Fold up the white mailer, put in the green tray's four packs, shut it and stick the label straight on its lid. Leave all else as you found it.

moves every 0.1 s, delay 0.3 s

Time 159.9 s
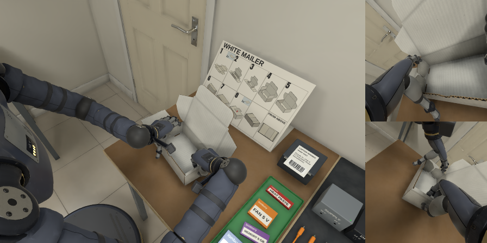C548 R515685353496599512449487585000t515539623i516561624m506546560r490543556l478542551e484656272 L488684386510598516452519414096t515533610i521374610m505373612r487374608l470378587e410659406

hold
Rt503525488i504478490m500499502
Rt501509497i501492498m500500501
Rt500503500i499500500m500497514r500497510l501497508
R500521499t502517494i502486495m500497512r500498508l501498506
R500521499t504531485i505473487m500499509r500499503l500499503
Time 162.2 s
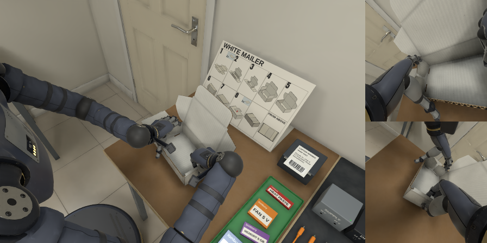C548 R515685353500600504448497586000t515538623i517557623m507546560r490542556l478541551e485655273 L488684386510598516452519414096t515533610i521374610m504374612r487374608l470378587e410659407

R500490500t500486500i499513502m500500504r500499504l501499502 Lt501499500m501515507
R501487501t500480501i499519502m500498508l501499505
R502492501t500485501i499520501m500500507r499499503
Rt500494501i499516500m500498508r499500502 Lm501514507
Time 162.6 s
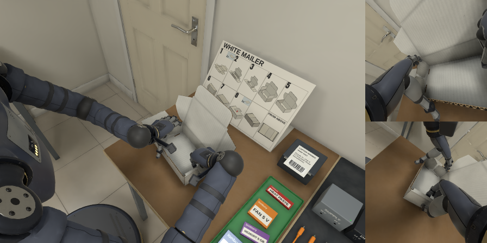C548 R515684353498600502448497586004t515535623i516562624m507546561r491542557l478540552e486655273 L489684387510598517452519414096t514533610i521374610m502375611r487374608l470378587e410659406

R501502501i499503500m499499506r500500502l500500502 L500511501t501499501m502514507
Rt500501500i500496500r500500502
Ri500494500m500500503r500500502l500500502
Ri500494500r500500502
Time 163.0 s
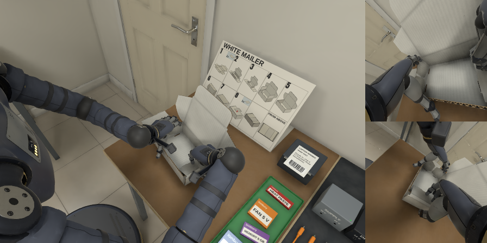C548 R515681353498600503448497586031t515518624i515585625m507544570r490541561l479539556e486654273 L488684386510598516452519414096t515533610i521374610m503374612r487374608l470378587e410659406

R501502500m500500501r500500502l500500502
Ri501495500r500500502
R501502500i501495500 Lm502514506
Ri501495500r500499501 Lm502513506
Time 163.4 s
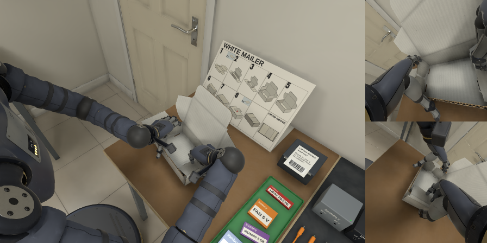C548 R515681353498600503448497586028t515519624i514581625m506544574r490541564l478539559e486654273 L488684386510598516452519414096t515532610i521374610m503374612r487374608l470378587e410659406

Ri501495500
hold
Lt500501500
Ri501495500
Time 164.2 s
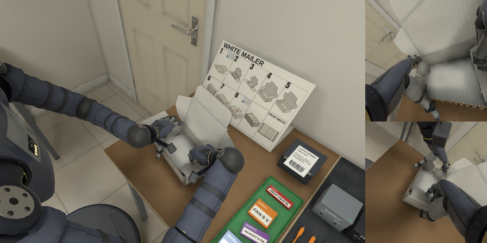C548 R514681353498600503448497586027t515519624i515579625m506544574r490540566l478539560e486654273 L488684387510598517453519414096t515533610i521374610m504374612r487374608l470378587e410659406

R502507501509500506500t501507499i501493499m500500497 L504511500496497503500
R503507499507500505500t500505499i500494499r500500498l500501498 L503511500496498503500m502512506
R503507499505500504500
R503507499503500502500r500500499 Lt501499500
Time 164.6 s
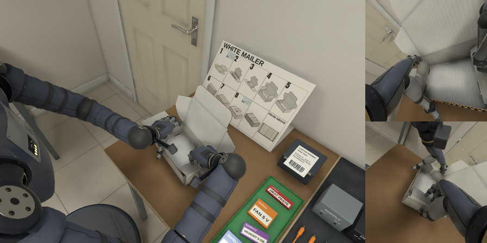C548 R514682354492599514449484585019t516525624i516574625m506544573r490541565l479539558e484657271 L489684386510598518456520413096t515533610i521374610m504374612r487374608l470378587e411659405

R503506499501500501500t500501500 Lm502512506
Ri501494499
R503505499
hold
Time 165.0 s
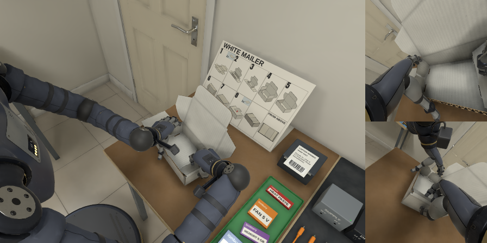C548 R514683354488597521450476583016t516527623i515574625m506544571r490540563l479540557e482658271 L489684386510598518457521412096t515533610i521374610m504374612r487374608l470378587e412659404

Lm501512506
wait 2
R502506500500500501500
R501507501501500501500
R502511501 Lt500499501
R502516500t500502500i500495500
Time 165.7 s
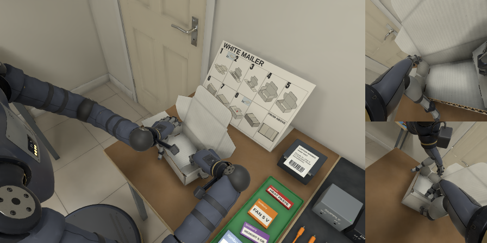C548 R514683354487597521450475583017t516527623i516574625m506544571r490541563l479540557e482658271 L489684386510598518457521412096t515533610i521374610m504374612r487374608l470378587e412659404

R503519499
R503521498
R504521498497500501500
R504520497496500501500 Lm500512505
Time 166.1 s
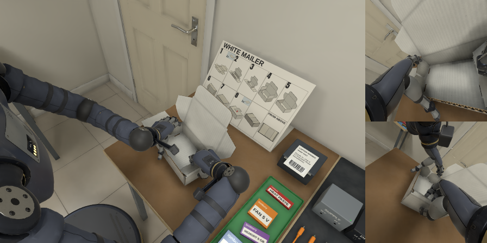C548 R514684354488596524450473582018t515526624i515572625m506545568r490541563l479540557e482658271 L489684386510598518457520412096t515532610i521374610m505373612r487374608l470378587e412659404

R504520497 Lt500501499
hold
R504520497 Lm499513505
hold
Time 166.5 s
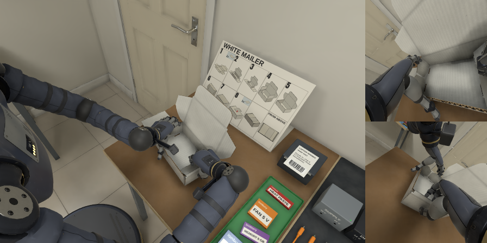C548 R514684354489597522449475582019t515526624i515573625m506546566r490541563l479540557e482658271 L489684386510598518457520412096t515533610i521374610m505373611r487374608l470378587e412659404

R504515497
R504510497499501503500 Lm499513506
R504507497
R504504497 Lt500499501
hold
R503505498
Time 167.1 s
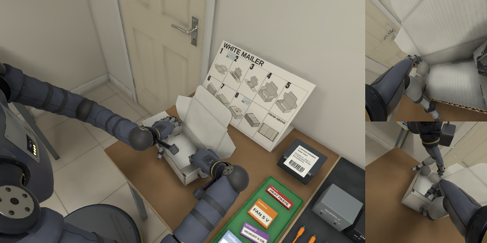C548 R514684354488597522449475582019t515526624i515573625m506546567r490541563l479540557e482658271 L489684386510598518457520412096t515533609i521374610m504373611r487374608l470378587e412659404

Rt500504499i501492499
hold
Lt501499500
Lm500513507
R503504499500500501500t500503500i500494499m500499501 Lt502499501
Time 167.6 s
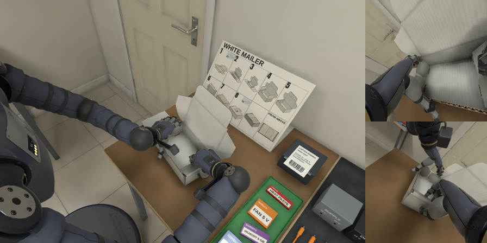C548 R514683354487597522450474583017t515527624i515574625m506545570r490541563l479540557e482658271 L489684386510598518457520412096t514533610i521374610m504374611r487374608l470378587e412659404

R501497502504499504500t500501500i500498500m500500501
R499490505509498507500t500499500i500501500 Lm501513507
R499486505513499508500t500498500i500504500m500501500
R500488503514500508500t500502499i500501500 Lt501500500
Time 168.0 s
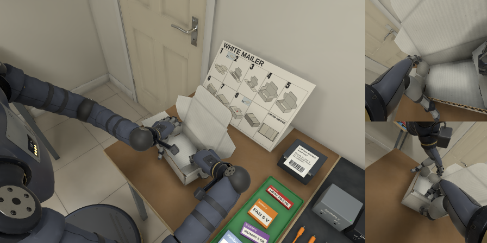C548 R514683354485596524450472582017t515526624i515573625m506544571r490541563l479540557e482658271 L489684386510598518457521412096t515532610i521374610m503373612r487374608l470378587e412659404

R502492502512500508500t500502499i500501500 Lm504514506
R502495501508500506500t500500501i500496500m500499504r500500503l500499503
R502498500502500502500t500505500i500495500m500499503l500499502 Lm505515506
R501501500496500498500t501508499i501494499m500499500r499500500l500499500 Lm505516506
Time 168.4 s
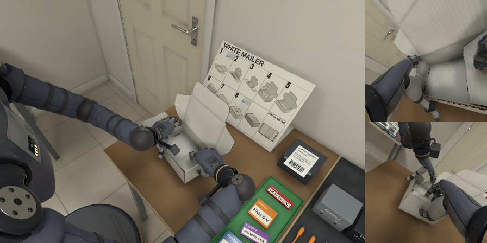C548 R513677355474587541454451574022t515523624i515575625m506545571r490541563l479540557e480660272 L489685386509598518457520412096t516532610i521374610m501372611r487374608l470378587e412659404

R501502501493499495500t501500500i500499500m500500501r500500501l500500501 Lm506516506
R500503502491500495500t501500500
R501507501493501496500t500504499i500497500m500500501r500500501l501500501
R502511500496502498500t500509498i500493499m500500498r500500498l501500498 Lt499500500m505516507
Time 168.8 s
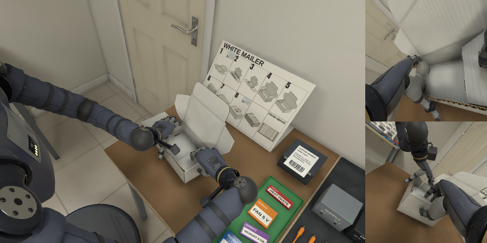C548 R513677355476589539453454575017t515524624i516570625m506544573r490540565l478539558e481659272 L489685386509598518458520412096t516533610i521374610m502373611r487374608l470378587e412659404

R502512499497501498500m500500497r500500497
R502511499496500498500t501508499
R502510500495500497500
R503509500494500497500i501496499
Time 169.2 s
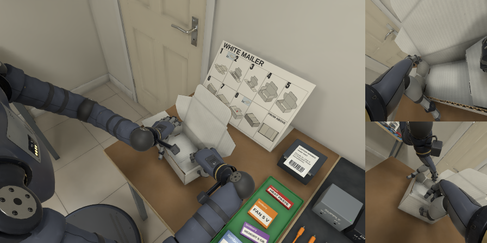C548 R513680354480592533452461579015t515525624i516568625m506544573r490540565l479539558e481659271 L489684386509598518458521412096t516533610i521374610m505373611r487374608l470378587e412659404

R503508500495500497500t501504499i501495499
R502506500496500498500t500505499i500494499m500500499l500501499 Lm502515507
R502505500t500505499i500494499r500501499
Rt500507499i500494499
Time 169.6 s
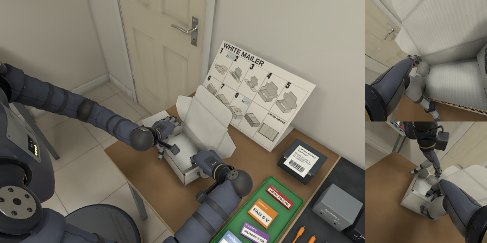C548 R514683354484595526451470582008t516531623i516565624m506544571r490540563l479539557e482658271 L489684386510598518458521412096t515533610i521374610m505374611r487374608l470378587e412659404

R501504500499500500500t501508498i501493498r500500499l500500499
Rt500509498i501492498m500500499r500500499
Rt501510498i502491498 Lm501515507
Rt501511497i501491497r500500499l500500499
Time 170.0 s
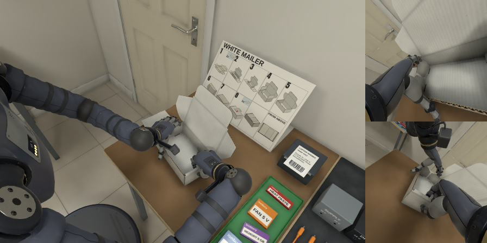C548 R514684353486596524450472582004t515534623i516561624m506544570r490541562l479540556e482658271 L489684386510598518457521412096t515533610i521374610m505373611r487374608l470378587e412659404

Rt501512496i501491497 Lt500499500
Rt501513496i501489496m500500499r500501499
Rt502514495i502489496
Rt502515495i502488496r499501499
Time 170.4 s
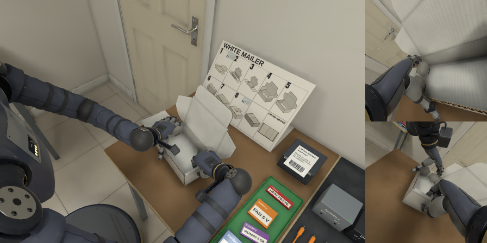C548 R514684353486596523450473582000t515536623i516558623m506544569r490541561l478540555e482658270 L489684386510598519457521412096t515533610i521374610m504373611r487374608l470378587e412659404

Rt502516495i502486495m500500499l500501499
Rt502517494i503485494r500500499 Lt501499501
Rt502518493i503484493 Lm502516507
Ri503483493m500500499r500500499 Lm502516508
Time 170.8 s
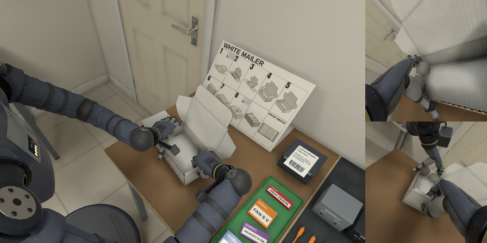C548 R514684353486596523450473582000t515537623i516557624m506544568r490542560l478540555e482658270 L489684386510598518457521412096t515533609i521374610m504373611r487374608l470378587e412659404

R500504503499500499500t503519492i503482492l501500499
R500506502495500497500t503520492i504481492r500500499 Lt501500500
R500509502492500496500t503521491i503480491
R499513502490500495500t502521491i498479489m500500499
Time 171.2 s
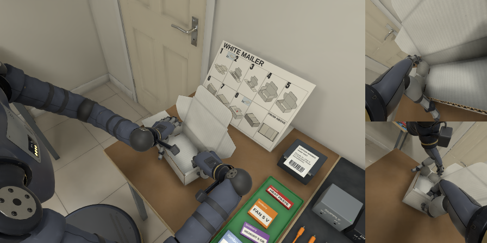C548 R515684353486596523450473582000t515538623i516557624m506544567r490542559l478541554e482658270 L489684386510598518457521412096t515532610i521374610m504373612r487374608l470378587e412659404

R499517501490499495500t502522490i494478488r500501499l500500499 Lt500501500
R500521502490499496500t502523489m500500501 Lm501516506
R501525501491500497500t503524488i505477488
R501527501494500498500t503525488i504476488m500500502r500500499
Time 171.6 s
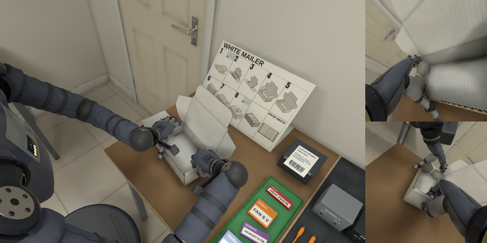C548 R515685353494599513449486585000t516539622i516557624m507544563r490542559l479541553e483657271 L489684386510598519457521412096t515532610i521374610m505373612r487374608l470378587e412659404

R501528500496500500500t503526488i504475487l500501499 Lt500499500m500517506
Rt503527487i505475487 Lm499517505
R502527500t501515495i502487495m500500502
Rt500501500i499500500m500500501l500499501
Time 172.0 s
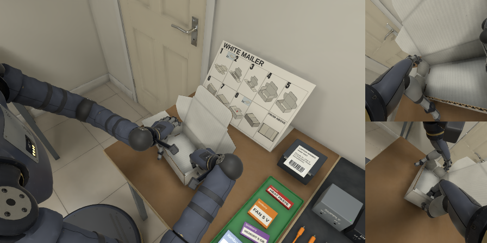C548 R515685353499600506448495585000t516539622i516556623m507545561r490542558l478541552e485655272 L489684386510598518457521412096t515533610i521374610m506373612r487374608l470378587e412659404

Rt500499500i499502501r500500501 Lm498517506
R502525499497500502500
Ri500502500
R503523496i500500499
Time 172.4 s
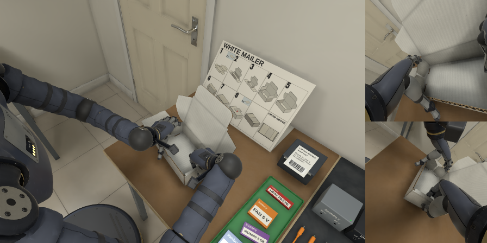C548 R514686354500600505448495585002t515534623i516556623m507545557r490542557l478541552e485656272 L489684386510598518456520412096t515533610i521374610m505374611r487374608l470378587e411659404

Rt500505498m500501506
Rt500506498i500499500
Rt501507498m499501507 Lm498516506
hold
Rt501508497m499501508
Rt501509497m500501508
Rm500501509
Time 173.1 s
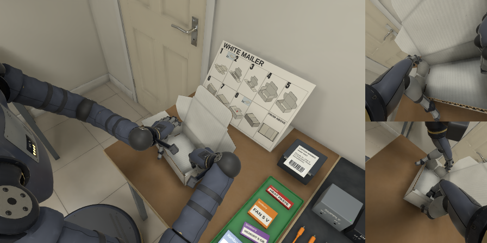C548 R514686354501600505448496585002t515533623i516557623m506545557r490542558l478541553e485656272 L489684386510598518456520412096t515533610i521374610m504374611r487374608l470378587e412659404

R503524497t501509497m500501509
Rt501510497m500502510
R503521497t501510496 Lm498516506
R503515497498500504500t501511496m500502511 Lt500500501m498516507
R502512498499500504500t500497502i499506502m499500518r500498508l501498507
R502512499t501508499i501493498m499498514r500498507l501499506
R501511499t502521492i504478490m499499508r500499502l501500502
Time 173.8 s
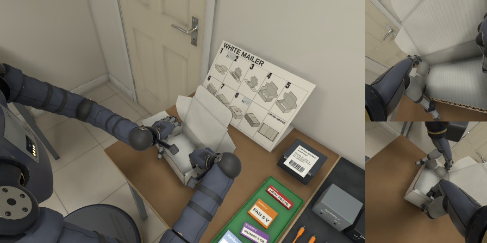C548 R515686353500600505448496585000t516536622i516558624m507545560r490542558l478541553e485656272 L489684386510598518456520412096t515532610i521374610m503374611r487374608l470378587e412659404

R501511499t504533483i507467482m500501502r500500497l501501497
Rt504530484m500501500 Lt501500499
Rt504530484m500501500r500500497l500500498
R502512499r500500497l500500498 Lm501515506
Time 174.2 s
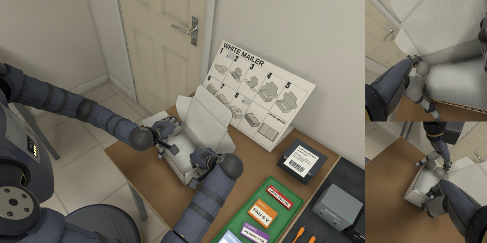C548 R515685353499600506448494585000t516538622i518556624m506544564r490540562l479540556e485656272 L489684386510598518456520412096t515533611i521374610m502374612r487374608l470378587e412659404

R502514499497500501500t504531484m500499500l500500498
R502517499497500500500m500499500r500501497l500501498 Lm501515507
R502520499496500500500
R502523498 Lt500499501
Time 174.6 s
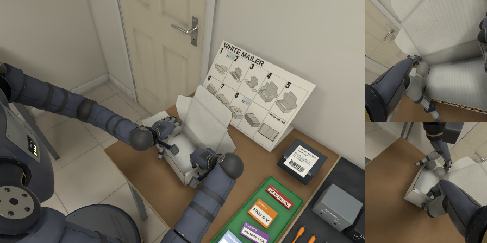C548 R515685353499600505448495585000t515539622i516556623m507546563r491540559l479540553e485655272 L489684386510598518456521412096t515533609i521374610m503374612r487374608l470378587e412659404

R502526498r499501499l500501499 Lm500515506
R502527498
Lm500515506
Ri506471484r500501499
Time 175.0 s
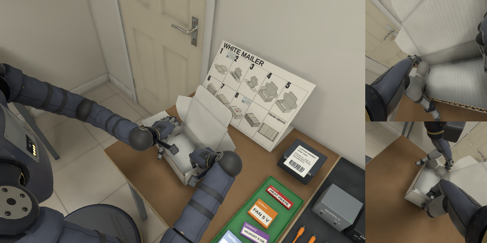C548 R515685353500600503448498585000t515538622i516556623m507546562r491541557l479541552e485655273 L489684386510598518456520412096t516533610i521374610m504374612r487374608l470378587e412659404

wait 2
R502526498t503525489i504477489m500499501l500500499
Rt502520491i503482492
R502527498t502517493i502485494
R502527498t501515495i500488495m500499502 Lm499515505
R502527497t501514496i499490497
